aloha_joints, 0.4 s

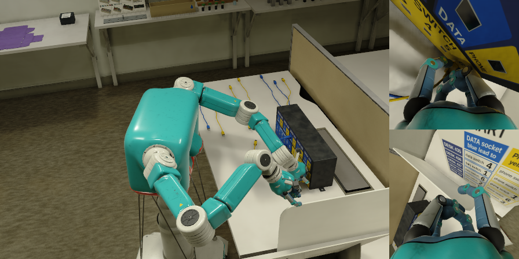R joints 65 78 -38 117 -112 82 53, 531 -337 1026, 64 0 -77, -77 0 -64, 0, tips 0 16 97, 19 0 123, 0 -15 74, -18 0 123. L joints 75 12 -75 61 -142 79 93, 617 57 756, 54 23 -81, 74 33 58, 0, tips 0 -17 97, 12 0 120, 0 16 71, -10 0 119. Torso joints 359. Base. Camera 369 -1323 2014, -14 80 -58, 99 13 -7
[1.317, 0.213, -1.303, 1.057, -2.483, 1.384, 1.625, 0.00, 0.000, -0.017, 0.097, 0.012, 0.000, 0.120, 0.000, 0.016, 0.071, -0.010, 0.000, 0.119, 1.128, 1.363, -0.658, 2.050, -1.951, 1.434, 0.927, 0.00, 0.000, 0.016, 0.097, 0.019, 0.000, 0.123, 0.000, -0.015, 0.074, -0.018, 0.000, 0.123, 0.359, 0.000, 0.000, 0.000]

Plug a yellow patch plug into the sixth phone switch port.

[1.317, 0.215, -1.303, 1.053, -2.486, 1.381, 1.624, 0.00, 0.000, -0.027, 0.077, -0.003, 0.000, 0.112, 0.000, 0.017, 0.077, 0.002, 0.000, 0.112, 1.128, 1.362, -0.658, 2.049, -1.951, 1.434, 0.927, 0.00, 0.000, 0.024, 0.085, 0.018, 0.000, 0.123, 0.000, -0.017, 0.078, -0.018, 0.000, 0.123, 0.359, 0.000, 0.000, 0.000]
